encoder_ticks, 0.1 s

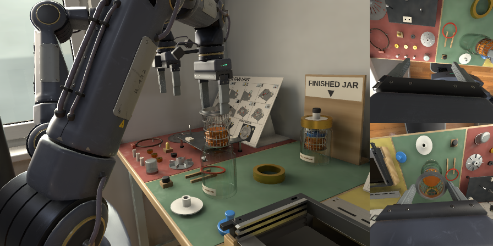R joints -34 37 9 69 -21 88 45, 453 36 242, 0 0 -100, 0 100 0, 82. L joints -8 9 1 85 -20 90 10, 420 257 275, 0 0 -100, 0 -100 0, 110. Torso joints 455. Camera 104 -551 368, 40 89 -23, 90 -42 -9
1661,2473,2152,2832,1814,3048,2562,82,1956,2146,2059,3014,1821,3070,2159,110,455

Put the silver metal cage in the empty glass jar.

1670,2480,2148,2881,1811,2993,2569,76,1956,2146,2059,3014,1821,3070,2158,110,455
